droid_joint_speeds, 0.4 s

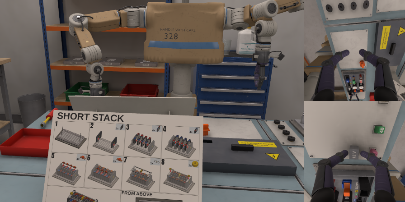R joints 84 58 -121 102 -55 -10 -50, 313 -404 29, 0 0 -100, -100 -3 0, 31, tips 0 -24 146, 0 24 146. L joints 119 49 -119 117 -75 13 -25, 347 331 226, 0 0 -100, 100 0 0, 24, tips 0 20 146, 0 -20 146. Torso joints 627. Base. Camera 1551 25 537, -94 -12 -32, -13 99 1

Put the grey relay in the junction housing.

[0.00, -0.02, 0.00, -0.01, 0.00, 0.00, 0.01, 0.82, 0.000, 0.011, 0.000, 0.000, -0.010, -0.002, 0.00, 0.00, 0.00, 0.00, 0.00, 0.00, 0.00, 0.81, 0.000, 0.000, 0.000, 0.000, 0.000, 0.000, 0.000, 0.000, 0.000, 0.000]
